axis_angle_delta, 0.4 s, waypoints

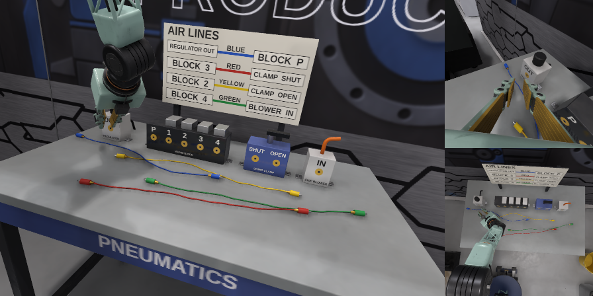R 950 171 966, 46 58 -67, 79 -61 0, 25. Camera 270 -383 1241, 90 20 -38, 26 -96 11

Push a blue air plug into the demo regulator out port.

position: 3.1 14.1 -4.1; rotation: 0.06 -0.01 1.00 23.1; gripper: 2.0
